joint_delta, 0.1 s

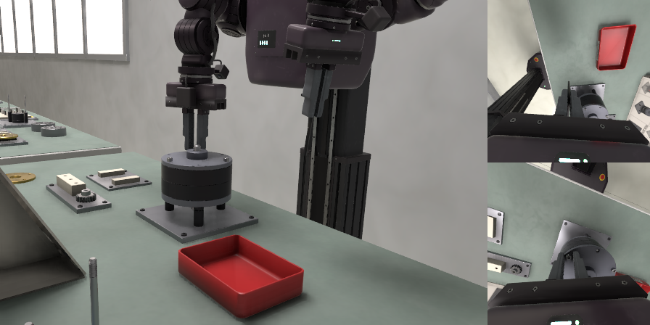R joints 110 8 -111 109 -66 12 -13, 375 26 135, 1 1 -100, -40 92 1, 17. L joints 159 76 -145 133 -84 26 40, 333 285 231, -4 -17 -98, 98 -21 -1, 5. Torso joints 777. Base. Camera 855 725 293, -64 -74 -22, -76 65 4

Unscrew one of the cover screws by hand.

R481504518495476488642500 L500500500500500500500495 B500500500
